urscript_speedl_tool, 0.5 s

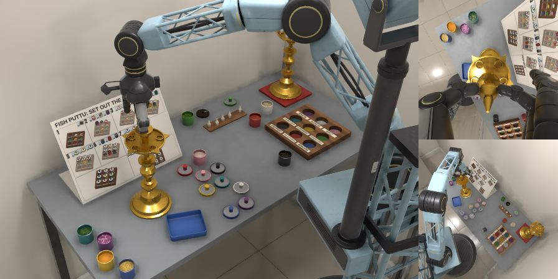R -201 935 1235, 1 100 -3, -26 3 97, 33, tips 0 -29 157, 30 95 176, 0 27 160, -30 103 173. Base. Camera 1284, 0 63 78, 100 0 0

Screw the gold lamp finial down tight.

speedl(in_tool([0.000, 0.000, 0.000, 0.00, 0.00, 0.00]), a=5)
rq_move(178)
set_thumb([0.000, -0.011, 0.002])
set_index([0.000, 0.039, -0.023])
set_middle([0.000, 0.018, 0.002])
set_ring([0.000, 0.023, -0.016])
set_base([0.000, 0.000, 0.000])
